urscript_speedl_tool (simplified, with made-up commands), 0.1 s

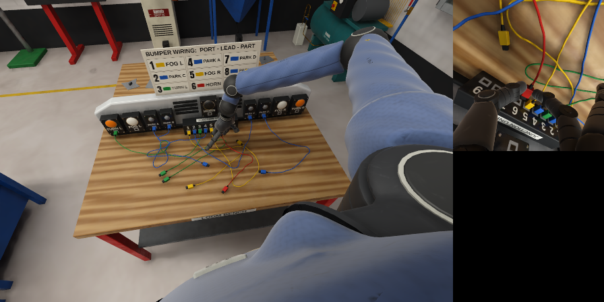R -23 824 740, -12 96 25, -72 9 -69, 64, tips 0 -15 178, 15 126 155, -15 18 179. Base. Head -30 53. Camera 1752, 0 80 60, 100 0 0

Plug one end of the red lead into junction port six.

speedl(in_tool([0.011, -0.010, 0.033, 0.15, 0.04, 0.59]), a=5)
rq_move(173)
set_thumb([0.000, 0.000, 0.000])
set_index([0.000, 0.000, 0.000])
set_middle([0.000, 0.000, 0.000])
set_base([0.000, 0.000, 0.00])
set_head([0.00, 0.00])
